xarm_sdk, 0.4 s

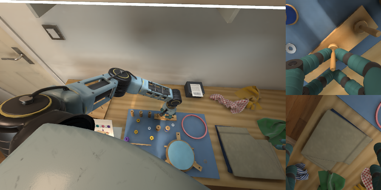R 378 -440 322, 0 0 -100, 50 87 1, 112, tips 19 -66 131, 19 66 131, -19 66 131, -19 -66 131. L 452 28 46, -1 0 -100, 34 94 0, 1, tips 18 8 131, 19 -9 131, -19 -5 130, -19 6 130. Base. Head 29 57. Camera 114 31 751, 47 26 -84, 48 -88 0
right.set_servo_cartesian([377.9, -440.4, 322.0, 179.7, 0.1, 150.2])
right.set_gripper_position(850)
right.move_thumb(18.6, -65.9, 131.1)
right.move_index(18.6, 65.7, 131.2)
right.move_middle(-18.6, 65.7, 131.2)
right.move_ring(-18.6, -65.7, 131.2)
left.set_servo_cartesian([451.5, 27.5, 46.1, -179.8, -0.3, 160.0])
left.set_gripper_position(6)
left.move_thumb(18.5, 8.3, 130.9)
left.move_index(18.6, -8.7, 131.0)
left.move_middle(-18.6, -4.8, 130.4)
left.move_ring(-18.6, 6.4, 130.5)
base.move(0.0, 0.0, 0.0)
head.move(28.6, 57.3)

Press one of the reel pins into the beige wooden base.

right.set_servo_cartesian([378.0, -440.8, 321.8, 179.7, 0.1, 150.2])
left.set_servo_cartesian([452.1, 27.3, 49.4, -179.8, -0.2, 160.1])
left.set_gripper_position(0)
left.move_thumb(18.5, -4.7, 124.3)
left.move_index(18.6, 10.6, 121.1)
left.move_middle(-18.6, 11.9, 120.4)
left.move_ring(-18.6, -10.6, 121.0)
base.move(-0.1, 0.0, 0.0)
head.move(28.6, 57.2)
